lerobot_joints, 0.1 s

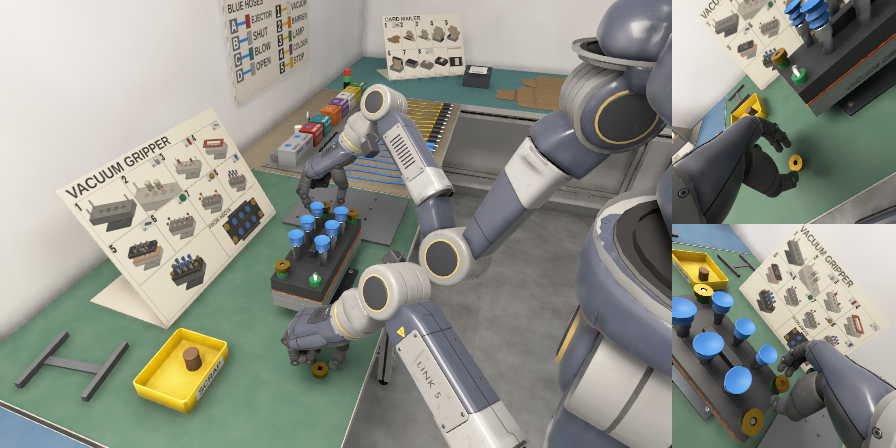R joints -12 33 42 98 7 -100 -49, 511 -275 937, -1 -1 -100, 93 37 -1, 36, tips 15 21 124, 24 72 125, 6 72 125, -10 40 66, -21 39 60. L joints -108 4 67 107 -27 -79 38, 389 13 843, 0 0 -100, -100 0 0, 36, tips 16 -21 124, 24 -72 126, 6 -73 125, -10 -40 66, -21 -39 60. Torso joints 615. Base. Camera 194 401 1411, 32 -75 -57, -92 -40 0
{"right_j1.pos": -11.6, "right_j2.pos": 32.7, "right_j3.pos": 41.9, "right_j4.pos": 98.4, "right_j5.pos": 6.8, "right_j6.pos": -99.5, "right_j7.pos": -49.3, "right_grip.pos": 37, "right_thumb_x.pos": 14.9, "right_thumb_y.pos": 21.5, "right_thumb_z.pos": 124.3, "right_index_x.pos": 24.0, "right_index_y.pos": 72.1, "right_index_z.pos": 125.0, "right_middle_x.pos": 5.8, "right_middle_y.pos": 72.3, "right_middle_z.pos": 125.3, "right_ring_x.pos": -9.9, "right_ring_y.pos": 40.1, "right_ring_z.pos": 65.9, "right_little_x.pos": -21.1, "right_little_y.pos": 39.3, "right_little_z.pos": 59.7, "left_j1.pos": -107.9, "left_j2.pos": 3.8, "left_j3.pos": 67.4, "left_j4.pos": 107.4, "left_j5.pos": -26.5, "left_j6.pos": -79.3, "left_j7.pos": 37.8, "left_grip.pos": 38, "left_thumb_x.pos": 15.6, "left_thumb_y.pos": -21.5, "left_thumb_z.pos": 124.3, "left_index_x.pos": 24.3, "left_index_y.pos": -72.3, "left_index_z.pos": 125.6, "left_middle_x.pos": 6.5, "left_middle_y.pos": -73.1, "left_middle_z.pos": 124.8, "left_ring_x.pos": -9.7, "left_ring_y.pos": -39.8, "left_ring_z.pos": 66.0, "left_little_x.pos": -21.5, "left_little_y.pos": -39.3, "left_little_z.pos": 59.5, "t1.pos": 614.8, "forward.pos": 0.0, "left.pos": 0.0, "turn_left.pos": 0.0}

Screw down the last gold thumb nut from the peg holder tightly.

{"right_j1.pos": -3.8, "right_j2.pos": 38.2, "right_j3.pos": 39.1, "right_j4.pos": 89.2, "right_j5.pos": 13.6, "right_j6.pos": -109.6, "right_j7.pos": -69.7, "right_grip.pos": 37, "right_thumb_x.pos": 15.0, "right_thumb_y.pos": 21.4, "right_thumb_z.pos": 124.4, "right_index_x.pos": 24.0, "right_index_y.pos": 72.5, "right_index_z.pos": 125.0, "right_middle_x.pos": 5.8, "right_middle_y.pos": 72.3, "right_middle_z.pos": 125.2, "right_ring_x.pos": -9.9, "right_ring_y.pos": 40.0, "right_ring_z.pos": 66.0, "right_little_x.pos": -20.9, "right_little_y.pos": 39.4, "right_little_z.pos": 59.7, "left_j1.pos": -107.9, "left_j2.pos": 3.6, "left_j3.pos": 67.2, "left_j4.pos": 107.4, "left_j5.pos": -26.5, "left_j6.pos": -79.4, "left_j7.pos": 38.0, "left_grip.pos": 38, "left_thumb_x.pos": 15.4, "left_thumb_y.pos": -21.6, "left_thumb_z.pos": 124.4, "left_index_x.pos": 24.2, "left_index_y.pos": -72.2, "left_index_z.pos": 125.6, "left_middle_x.pos": 6.5, "left_middle_y.pos": -73.0, "left_middle_z.pos": 124.8, "left_ring_x.pos": -9.7, "left_ring_y.pos": -39.8, "left_ring_z.pos": 65.7, "left_little_x.pos": -21.3, "left_little_y.pos": -39.3, "left_little_z.pos": 59.6, "t1.pos": 615.3, "forward.pos": 0.0, "left.pos": 0.0, "turn_left.pos": 0.0}
